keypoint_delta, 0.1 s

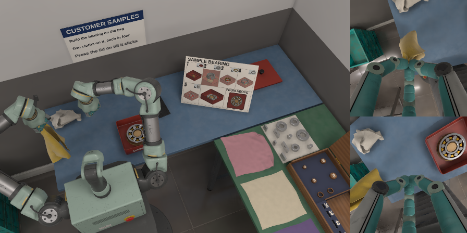R -395 1226 815, -8 97 24, 76 22 -62, 0, tips 0 -6 147, 5 3 147, -5 4 148. L -618 1223 732, -9 97 24, 85 -5 53, 0, tips 0 8 143, 9 -4 144, -7 -2 143. Base. Camera 1560, 0 84 54, 100 -1 0

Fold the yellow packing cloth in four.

R500500500487496511513504489t500517490i479488485m522486483 L500500500504500502496500497t500489493i482510487m518508487 B500500500
